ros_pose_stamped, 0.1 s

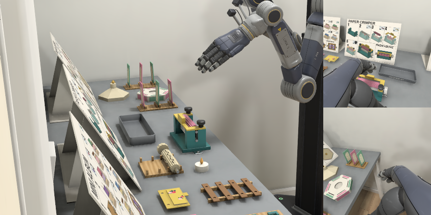R 263 -241 158, 67 -11 -74, -21 -98 -4, 96, tips 15 -12 123, 21 106 124, 4 106 125, -13 107 122, -28 104 102. L 508 121 239, 21 -57 -80, -96 -29 -4, 96, tips 15 12 123, 21 -106 124, 4 -106 125, -13 -107 122, -28 -104 102. Base. Camera 1459 1535 630, -45 -84 -30, -87 48 -4
right_pose: {position: {x: 0.2625, y: -0.2408, z: 0.1577}, orientation: {x: 0.926, y: -0.104, z: 0.363, w: 0.021}}
right_gripper: {position: 0.0960}
right_thumb: {thumb_x: 0.0149, thumb_y: -0.0120, thumb_z: 0.1231}
right_index: {index_x: 0.0211, index_y: 0.1057, index_z: 0.1242}
right_middle: {middle_x: 0.0039, middle_y: 0.1062, middle_z: 0.1253}
right_ring: {ring_x: -0.0126, ring_y: 0.1067, ring_z: 0.1216}
right_little: {little_x: -0.0281, little_y: 0.1044, little_z: 0.1022}
left_pose: {position: {x: 0.5083, y: 0.1206, z: 0.2392}, orientation: {x: 0.758, y: -0.569, z: 0.269, w: 0.173}}
left_gripper: {position: 0.0960}
left_thumb: {thumb_x: 0.0150, thumb_y: 0.0120, thumb_z: 0.1231}
left_index: {index_x: 0.0211, index_y: -0.1056, index_z: 0.1242}
left_middle: {middle_x: 0.0040, middle_y: -0.1062, middle_z: 0.1253}
left_ring: {ring_x: -0.0126, ring_y: -0.1069, ring_z: 0.1215}
left_little: {little_x: -0.0281, little_y: -0.1044, little_z: 0.1022}
base: {forward: 0.0000, left: 0.0000, turn_left: 0.000}

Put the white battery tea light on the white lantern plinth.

right_pose: {position: {x: 0.2616, y: -0.2404, z: 0.1504}, orientation: {x: 0.926, y: -0.104, z: 0.363, w: 0.021}}
left_pose: {position: {x: 0.5083, y: 0.1199, z: 0.2384}, orientation: {x: 0.757, y: -0.569, z: 0.269, w: 0.173}}
base: {forward: 0.0000, left: -0.0002, turn_left: 0.000}
